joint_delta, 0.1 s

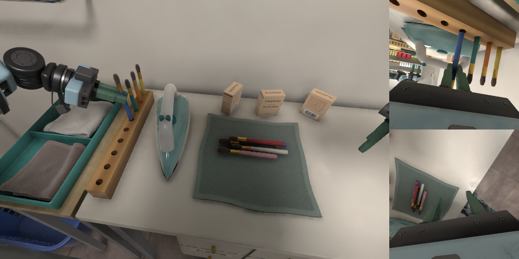R joints 138 62 -93 121 -75 97 -69, 420 -285 1011, 0 0 -100, -79 -62 0, 56. L joints 108 65 -86 88 145 -53 104, 574 269 956, 23 -85 -47, 96 26 0, 11. Torso joints 384. Base. Head 9 49. Camera 200 12 1284, 65 10 -75, 15 -99 0

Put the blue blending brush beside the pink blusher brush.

L527500509510479483519496 E501500
